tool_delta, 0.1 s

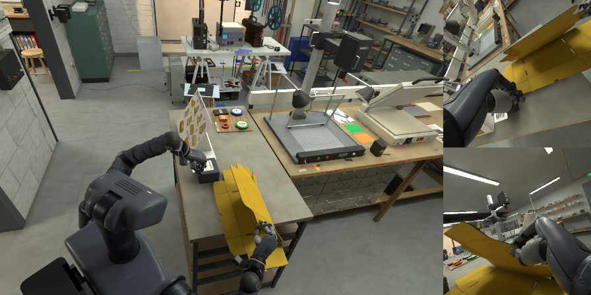R 222 848 567, -7 19 98, 75 -63 18, 0, tips 16 38 124, 21 50 125, 5 50 125, -12 50 121, -27 46 108. L -47 780 764, 0 100 0, -92 0 -39, 0, tips 15 -56 119, 22 -44 123, 5 -52 126, -12 -46 120, -27 -53 110. Base. Camera 1860, 5 63 77, 100 -8 0

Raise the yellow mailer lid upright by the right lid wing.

R499518501501500511501t506540476i498479489m500488493r501494497l502498499 L500500500500500500501t506474482i496516491m500514492r500500500l500500500
